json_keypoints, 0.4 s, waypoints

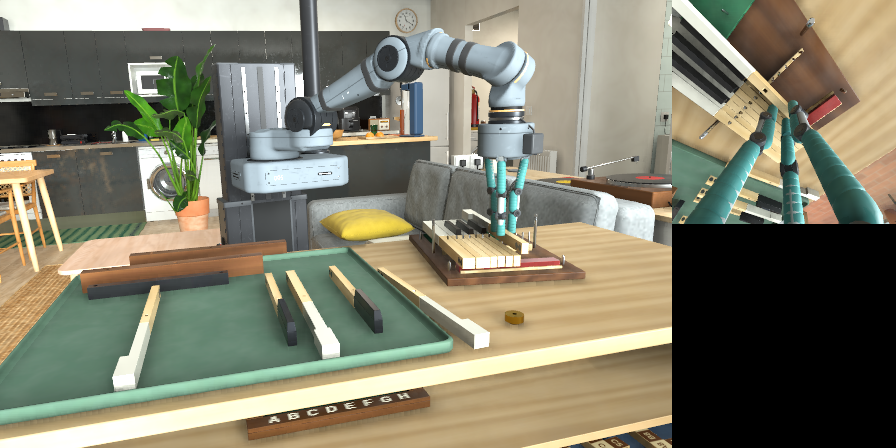R 659 263 80, 0 0 -100, 37 93 0, 20. Base. Camera 1389 -418 303, -89 40 -21, 42 91 -4
{"arm": {"points": [658.8, 263.3, 199.6, 651.2, 244.7, 79.6, 665.9, 282.0, 79.6]}, "base": [0.0, 0.0, 0.000]}

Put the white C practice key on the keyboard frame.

{"arm": {"points": [658.1, 265.4, 197.5, 653.6, 250.4, 77.6, 664.9, 278.9, 77.5]}, "base": [0.0, -0.2, 0.000]}
